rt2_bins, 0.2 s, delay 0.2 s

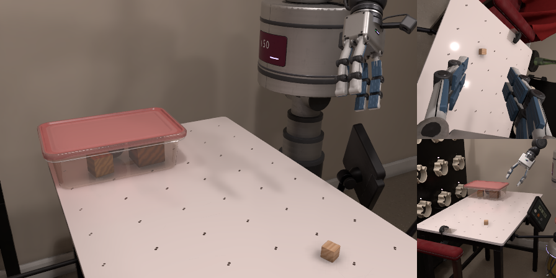R 303 509 1019, 44 47 -76, 83 11 55, 66. Camera 911 1078 1261, -41 -82 -40, -90 44 0

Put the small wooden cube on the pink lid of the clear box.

0 139 139 116 143 133 103 115
